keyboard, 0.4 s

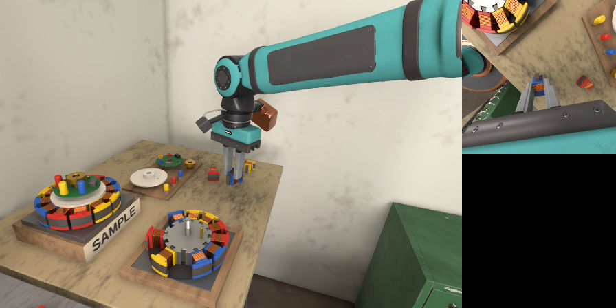R 24 308 572, 1 100 0, -76 1 65, 20. Base. Camera 408, 3 42 91, 100 -6 0

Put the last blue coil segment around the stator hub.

> a20 r2 s22 q16 x20
